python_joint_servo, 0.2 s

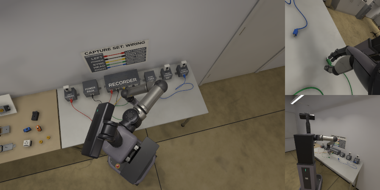R joints 73 98 66 129 73 83 48, 195 -358 87, 18 -25 -95, -97 12 -22, 22, tips 13 22 104, 20 56 105, 5 57 105, -8 34 55. Torso joints 825. Base. Camera -131 36 1514, 21 -31 -93, -81 -59 1
arm.servo_j([1.274, 1.712, 1.151, 2.248, 1.273, 1.451, 0.831])
arm.gripper.move(0.022)
arm.move_thumb(0.013, 0.022, 0.104)
arm.move_index(0.020, 0.056, 0.105)
arm.move_middle(0.005, 0.057, 0.105)
arm.move_ring(-0.008, 0.034, 0.055)
torso.move(0.825)
base.move(0.000, 0.000, 0.000)

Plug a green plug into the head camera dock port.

arm.servo_j([1.270, 1.542, 1.116, 2.079, 1.527, 1.484, 1.012])
arm.move_thumb(0.013, 0.022, 0.105)
arm.move_middle(0.005, 0.056, 0.106)
